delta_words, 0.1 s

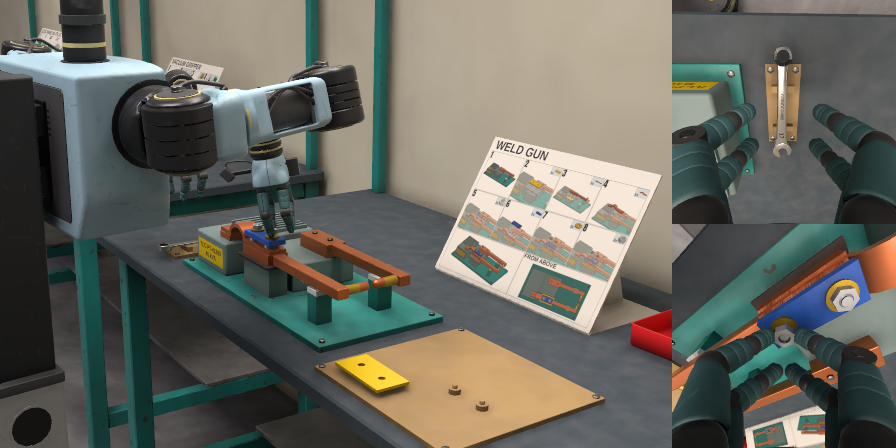R -99 479 1664, 17 98 0, 2 0 100, 14, tips 18 -14 131, 19 16 131, -19 8 129, -19 -9 129. L -319 481 1945, 1 100 4, -54 -3 84, 49, tips 19 33 131, 19 -32 131, -19 -32 131, -19 33 131. Base. Camera 611, 0 27 96, 100 -1 0

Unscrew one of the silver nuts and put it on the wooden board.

R left 3 down 1 near 9 cw 30 open 2t500498500i500502500m500501499r500499499 L right 0 open 1t500500500i500500500m500500500r500500500
